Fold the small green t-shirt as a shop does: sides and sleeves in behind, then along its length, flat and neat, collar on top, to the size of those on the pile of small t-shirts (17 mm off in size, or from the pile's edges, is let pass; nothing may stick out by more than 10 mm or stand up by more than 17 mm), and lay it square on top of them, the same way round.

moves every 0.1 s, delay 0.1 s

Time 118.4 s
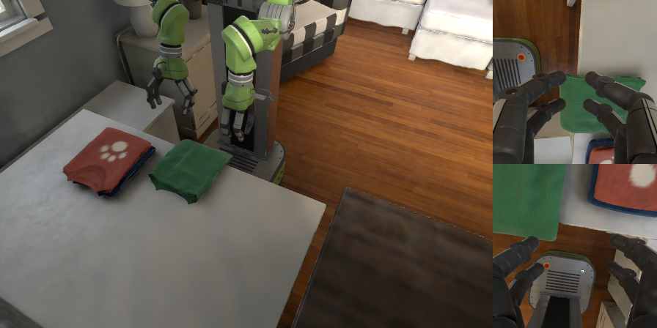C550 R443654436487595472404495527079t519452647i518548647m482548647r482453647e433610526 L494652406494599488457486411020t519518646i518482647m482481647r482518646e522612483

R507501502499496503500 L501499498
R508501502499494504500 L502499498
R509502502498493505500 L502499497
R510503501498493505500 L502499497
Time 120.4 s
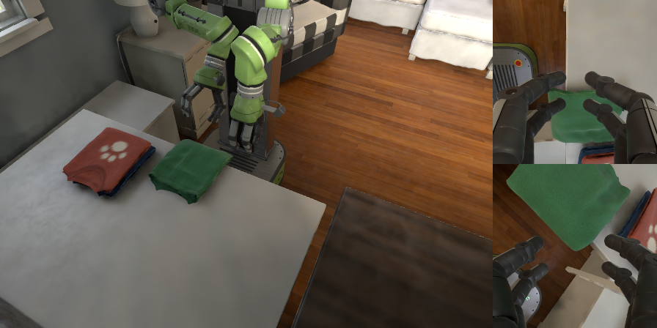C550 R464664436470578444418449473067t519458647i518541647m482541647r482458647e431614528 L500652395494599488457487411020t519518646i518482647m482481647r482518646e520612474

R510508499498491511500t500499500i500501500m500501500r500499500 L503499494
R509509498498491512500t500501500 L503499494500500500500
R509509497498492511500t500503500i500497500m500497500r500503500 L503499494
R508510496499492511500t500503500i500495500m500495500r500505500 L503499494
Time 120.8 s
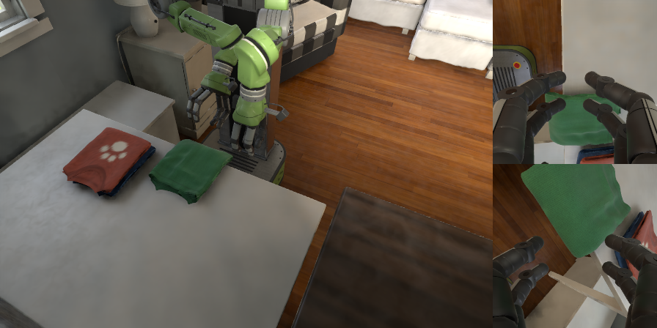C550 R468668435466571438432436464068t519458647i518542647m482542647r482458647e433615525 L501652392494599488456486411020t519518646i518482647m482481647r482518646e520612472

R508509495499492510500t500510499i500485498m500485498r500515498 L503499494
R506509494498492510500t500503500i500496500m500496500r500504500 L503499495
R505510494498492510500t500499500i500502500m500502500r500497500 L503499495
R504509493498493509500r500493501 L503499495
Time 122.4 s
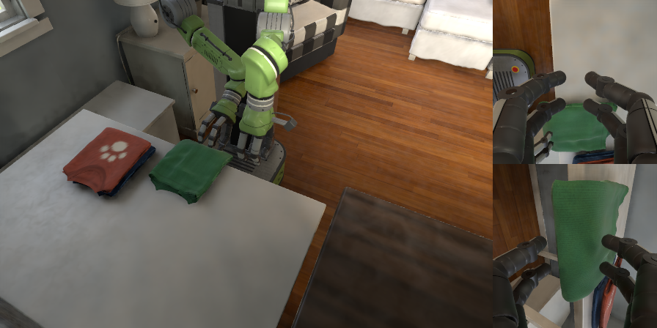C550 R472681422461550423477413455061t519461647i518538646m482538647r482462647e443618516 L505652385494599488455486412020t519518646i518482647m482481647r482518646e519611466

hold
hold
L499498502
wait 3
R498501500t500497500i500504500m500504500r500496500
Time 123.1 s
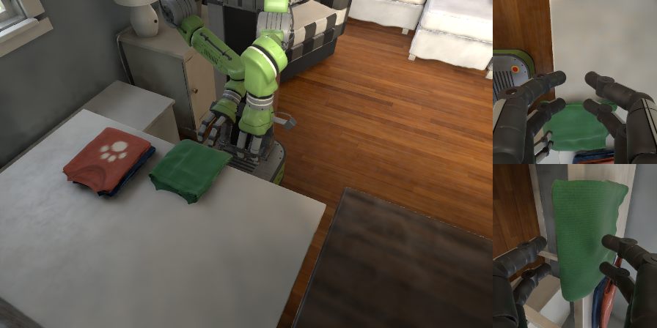C550 R472681422461550423477413455061t519461647i518538646m482538647r482462647e443618516 L505651385494599488455486412020t519518646i518482647m482481647r482518646e519611466

R496502497
R494502493i500503500m500503500r500497500
R493501489
R491500486
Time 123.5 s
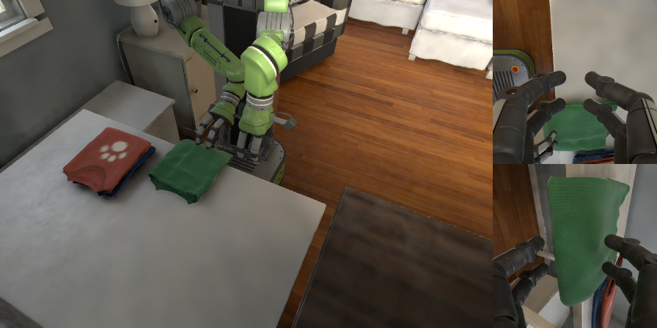C550 R470682420461550423477413455067t519458647i518542646m482542647r482458647e443618516 L505651385494599488455486412020t519518646i518482647m482481647r482518646e519611466

R491499486500501500500
R493498487
R494497490500500500500
R496497495
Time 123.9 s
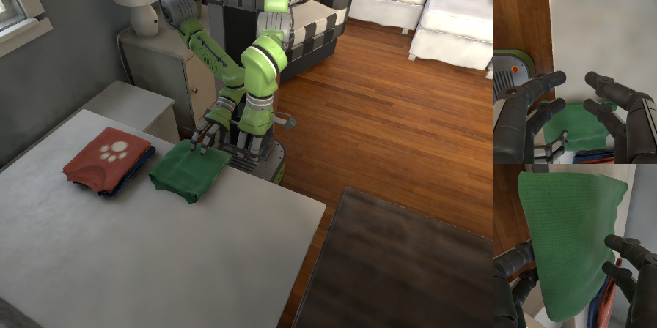C550 R467682413460550423477413456067t519458647i518542646m482542647r482458647e444618513 L505651385494599488455486412020t519518646i518482647m482481647r482518646e519611466

hold
hold
Rt500503500i500497500m500497500r500503500
Rt500504500i500494500m500494500r500506500
Rt500511499i500484498m500484498r500516498
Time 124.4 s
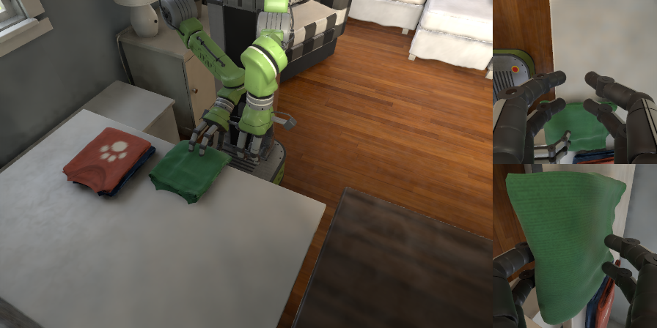C550 R466681412460550423477413455065t519459647i518541646m482541647r482459647e444618513 L505651385494599488455486412020t519518646i518482647m482481647r482518646e519611466

R500499501t500518497i500474495m500474495r500526495
Rt500519496i500474494m500474494r500526494
R501499503t500515497
R501498502t500507499i500494499m500493499r500510498
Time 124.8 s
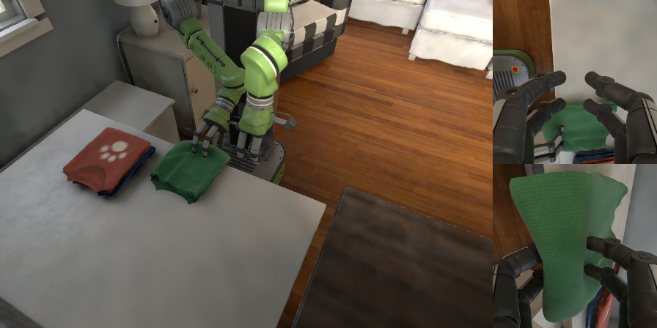C550 R466682413460550423477414455022t518478644i518516642m482516642r482480643e444618513 L505651385494599488455486412020t519518646i518482647m482481647r482518646e519611466

R500498502t500500501i500502502m500502502r500502501
R500499502t500495503i500508504m500508504r500494503
R501499503t500493503i500512504m500511504r500490504
R501499503t500498502i500506503m500506503r500495503
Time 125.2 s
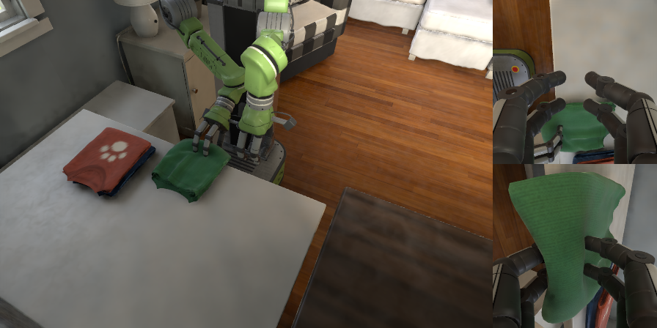C550 R467681413460550423477413455023t518479645i518518644m482518644r482481644e444618513 L505651385494599488455486412020t519518646i518482647m482481647r482518646e519611466

R501498503t500501500i500498500m500498500r500503500
R501498503t500508498i500486497m500486496r500514496
R501499503t500514495i500478492m500478492r500522492
R501499503t500515495i500477491m500477491r500522491
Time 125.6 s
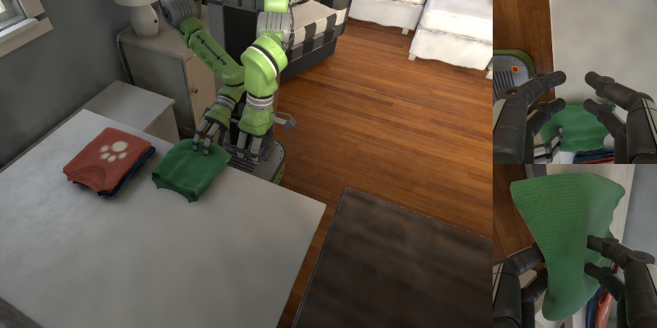C550 R467681414460550423477413455019t518481645i518515645m482515644r482485644e444618514 L505651385494599488455486412020t519518646i518482647m482481647r482518646e519611466

R501500503t500513496i500482493m500481493r500518493
R501500503m500482493
Rt500510497i500483493m500481492r500517494
R500500502t500511496i500482492m500480491r500518493
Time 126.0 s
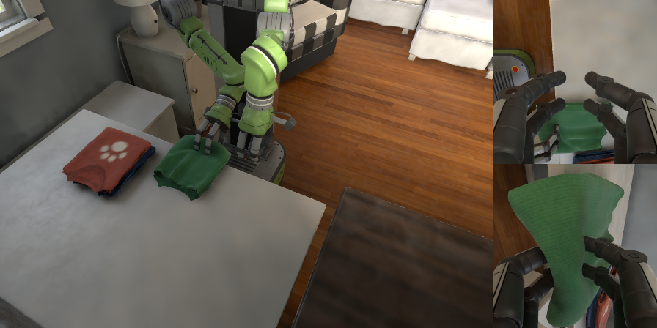C550 R468681415460550423477413456007t518487644i518510644m482512644r482490643e444618514 L505651385494599488455486412020t519518646i518482647m482481647r482518646e519611466

Rm500479491r500518492
Rt500512495i500481491
Rm500478490r500518491
R500501502i500480491
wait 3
Rr500519491
hold
hold
Rt500512495
hold
hold
R499497501502500499500
R499493501504500498500
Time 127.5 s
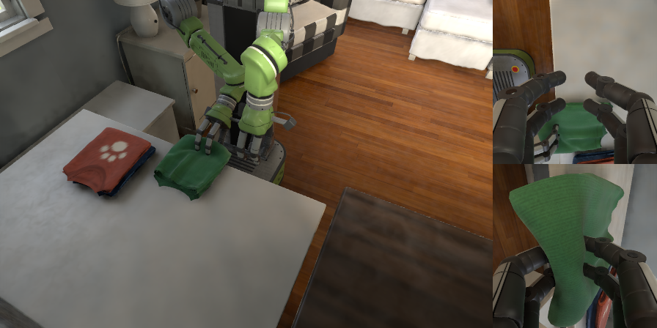C550 R468681415460550423477413456007t519488644i518510645m482512645r482490644e444618514 L505651385494599488455486412020t519518646i518482647m482481647r482518646e519611466

R498490501505500498500m500478490
R498488500505500498500i500480490
R499486499506500497500
R499484498506500496500t500513495m500478489
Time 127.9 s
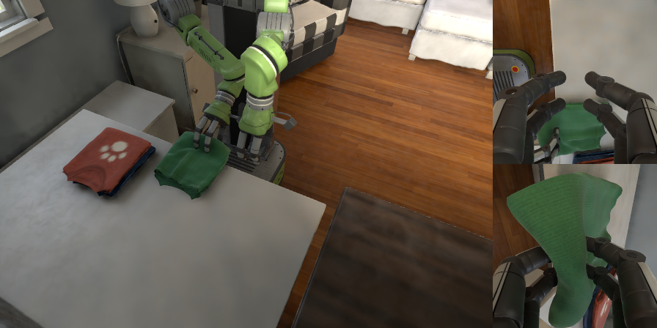C550 R467677415462556426475417450006t518488644i518510645m482512645r482490644e442616515 L505651385494599488455486412020t519518646i518482647m482481647r482518646e519611466

R498483498506500496500
R498481497507500497500i500480490
R497480495508500497500t500513494r500520491
R496479494508500496500i500479490m500477489
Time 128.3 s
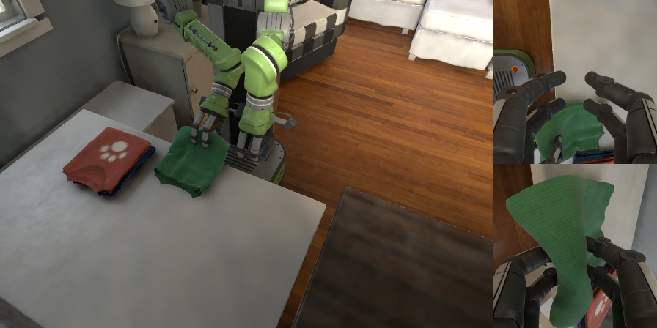C550 R467671414465564432471423442006t518488645i518510645m482511645r482490644e441614515 L505651385494599488455486412020t519518646i518482647m482481647r482518646e519611466

R495478493508501495500
R495477491508501495500
R495476490509500496500t500514494
R495477491509500496500
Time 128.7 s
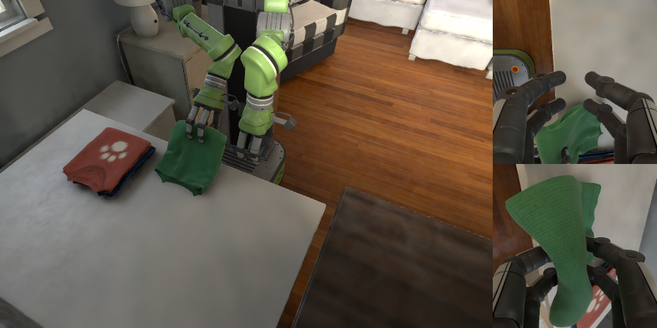C550 R465662411470574440466433434006t518487645i518509645m482511645r482490645e442611512 L505651385494599488455486412020t519518646i518482647m482481647r482518646e519611466

R494477492508501496500r500521490
R494477492506502495500
R494477491506503495500
R495478492506503496500
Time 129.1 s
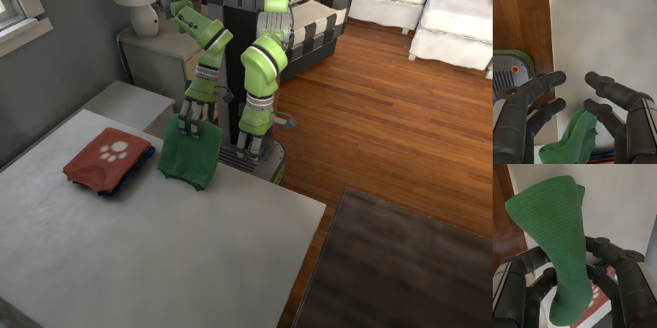C550 R463653407474582449462443427006t518487645i518509645m482511645r482490645e443606507 L505651385493599488455486412020t519518646i518482647m482481647r482518646e519611466

R494478492505503496500
R494479492505503496500
R494481493505503496500
R495481494504502496500
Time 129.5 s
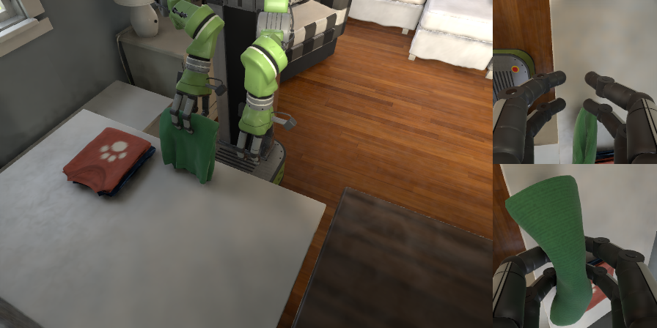C550 R461644403478587457455452425006t518487646i518509645m482510645r482489645e444602500 L505651385494599488455486412020t519518646i518482647m482481647r482518646e519611466

R495483494504502497500
R495484495504502497500
R496486495504502497500
R496488496503501498500r500522489
